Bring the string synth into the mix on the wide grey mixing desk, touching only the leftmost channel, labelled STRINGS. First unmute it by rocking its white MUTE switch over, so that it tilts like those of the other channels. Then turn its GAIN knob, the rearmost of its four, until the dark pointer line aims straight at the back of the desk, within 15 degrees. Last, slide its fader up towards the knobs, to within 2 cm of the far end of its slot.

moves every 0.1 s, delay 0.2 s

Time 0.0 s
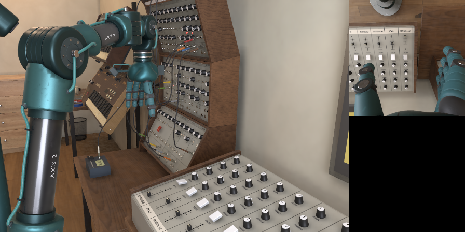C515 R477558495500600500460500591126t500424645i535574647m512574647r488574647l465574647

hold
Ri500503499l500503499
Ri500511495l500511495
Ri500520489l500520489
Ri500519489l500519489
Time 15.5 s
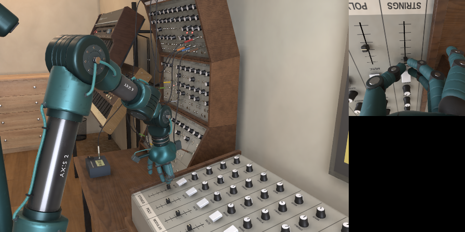C515 R494622499511598517458489590003t500488643i535578645m512509645r488510645l465578645

R480458494494501502500t500487501i500515490m500513501r500513501l500513492
R483463494494501502500t500486501i500511491m500513501r500513501l500511492
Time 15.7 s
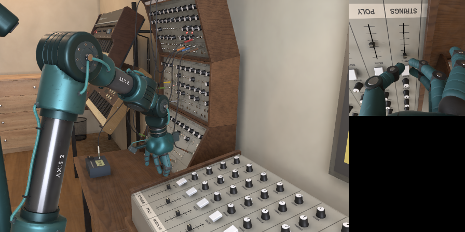C515 R490611497510598514458492591013t500484644i535590639m512515646r488515646l465589639

R487472495496500502500t500486500i500508493m500513500r500513500l500509493
R491481497497500501500t500486500m500512500r500512500
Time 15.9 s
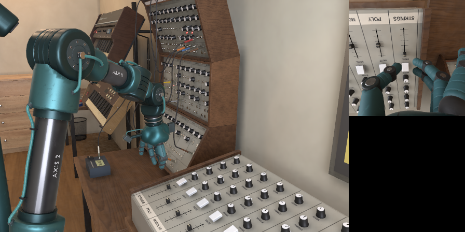C515 R487605496510599511459494591025t500478644i535595635m512521646r488521646l465594636

R495490498498500501500t500486500m500512500r500512500l500504497
Rt500486500i500502499m500512500r500512500
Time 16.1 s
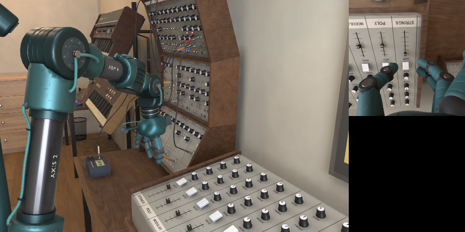C515 R485600495509599509459496591040t500471645i535600631m512529646r488529647l465600631

Rt500486500m500512500r500512500
Rt500486500m500512500r500512500
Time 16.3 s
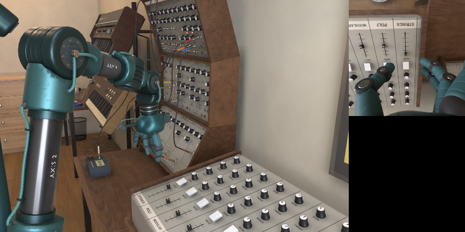C515 R484598495508599507459497591054t500464645i535602630m512536646r488536647l465603629

Rt500486500m500511500r500512500
Rt500486500m500511500r500512500
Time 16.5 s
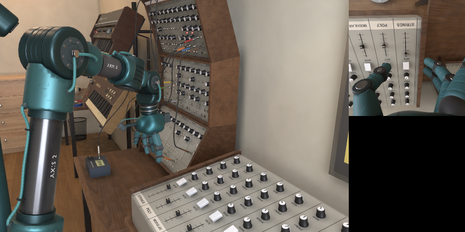C515 R484598495508599507459497591068t500457645i535603629m512543646r488543647l465603629

Rt500487500m500511500r500511500
Rt500486500m500512500r500511500
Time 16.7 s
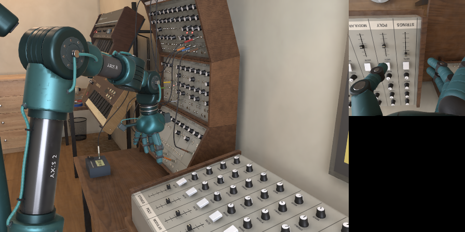C515 R484599495508599507459497591082t500450645i535603629m512550647r488551647l465603629

Rt500487500m500512500r500511500
Rt500486499m500511500r500511500
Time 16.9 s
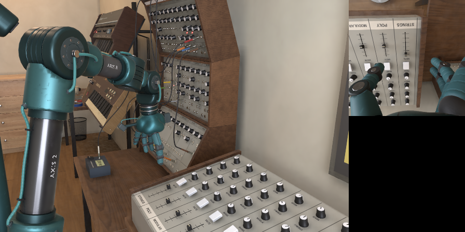C515 R484599495508599507459497591096t500443645i535603629m512557647r488558647l465603629

Rt500488500m500511500r500511500
Rt500493501
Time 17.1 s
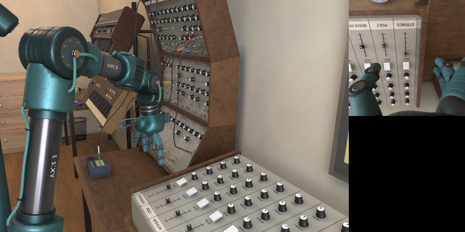C515 R484599495508599507459497591111t500436645i535603629m512565647r488565647l465603629

Rt500494500r500503500
Rt500496499
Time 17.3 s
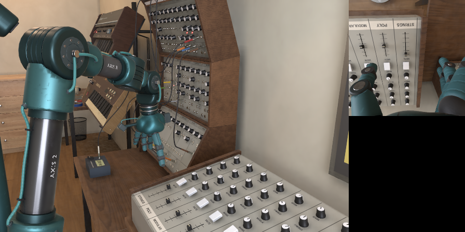C515 R484599495508599507459497591126t500428645i535603629m512572647r488573647l465603629

Rt500498499
hold
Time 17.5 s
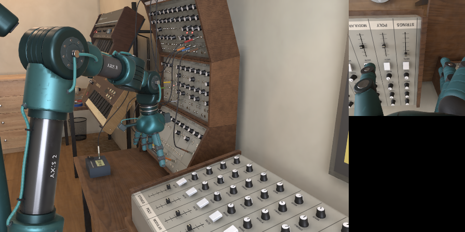C515 R484599495508599507459497591126t500425645i535603629m512574647r488574647l465603629

hold
hold
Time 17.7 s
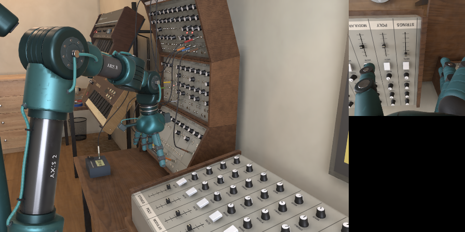C515 R484599495508599507459497591126t500425645i535603629m512574647r488574647l465603629

hold
hold
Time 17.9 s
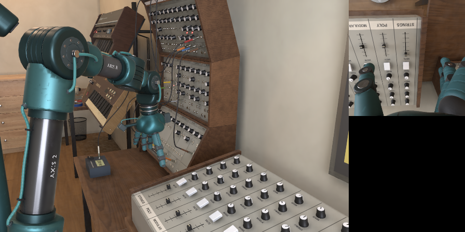C515 R484599495508599507459497591126t500424645i535603629m512574647r488574647l465603629

hold
hold
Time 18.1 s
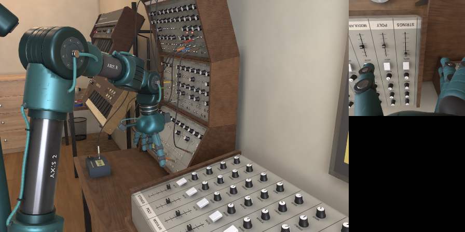C515 R484599495508599507459497591126t500424645i535603629m512574647r488574647l465603629

done
